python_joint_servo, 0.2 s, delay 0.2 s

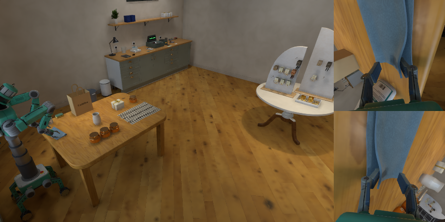R joints 102 -10 32 122 -150 -66 62, 399 -58 801, 63 9 -77, 76 12 64, 43. L joints 103 -10 26 129 -145 -73 81, 371 145 800, 64 10 -77, -76 -12 -64, 43. Torso joints 355. Base. Camera -96 -2318 2291, 62 59 -52, 68 -73 -1
right.servo_j([1.789, -0.166, 0.559, 2.124, -2.621, -1.154, 1.089])
right.gripper.move(0.043)
left.servo_j([1.797, -0.166, 0.457, 2.255, -2.537, -1.280, 1.416])
left.gripper.move(0.043)
torso.move(0.355)
base.move(0.000, 0.000, 0.000)

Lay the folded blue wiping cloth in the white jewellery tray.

right.servo_j([1.788, -0.168, 0.564, 2.136, -2.617, -1.161, 1.094])
left.servo_j([1.796, -0.171, 0.465, 2.267, -2.525, -1.286, 1.417])
